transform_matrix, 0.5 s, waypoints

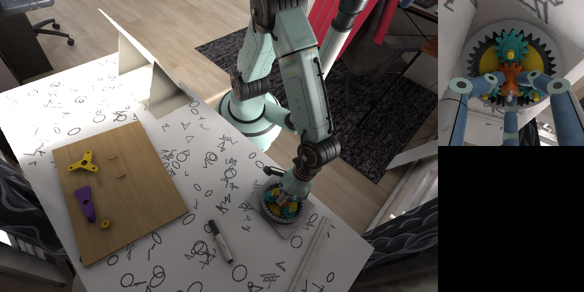R 261 312 53, 3 1 -100, -97 22 -3, 18, tips 0 -18 147, 15 8 146, -14 7 147. Base. Camera 686 252 753, -54 -26 -80, -54 84 9
matrix: -0.221 -0.975 0.030 0.261 -0.975 0.221 0.009 0.312 -0.015 -0.027 -1.000 0.053; gripper: 0.018; thumb: 0.000 -0.018 0.147; index: 0.015 0.008 0.146; middle: -0.014 0.007 0.147
base: 0.000 0.000 0.000

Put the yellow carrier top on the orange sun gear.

matrix: -0.221 -0.975 0.030 0.261 -0.975 0.221 0.008 0.312 -0.015 -0.027 -1.000 0.054; gripper: 0.032; thumb: 0.000 -0.025 0.147; index: 0.021 0.012 0.147; middle: -0.022 0.012 0.147
base: -0.001 0.000 0.000
